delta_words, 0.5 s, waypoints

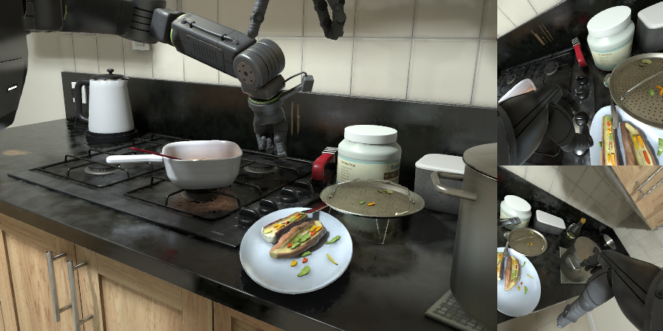R 54 1 602, 0 100 0, 99 0 17, 81, tips 13 -10 103, 18 89 104, 3 89 105, -11 90 102, -24 88 86. L 69 247 878, 17 95 -25, -9 -24 -97, 15, tips 14 -20 91, 14 -58 91, 5 -37 62, -9 -34 55, -18 -33 50. Camera 1285, 0 28 96, 100 0 0

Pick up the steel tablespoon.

R right 0 tipaway 0 L right 39 down 52 near 21 tipaway 12 ccw 34 tipleft 2 open 1t500500500i499500500m500500500r500500501l500500500
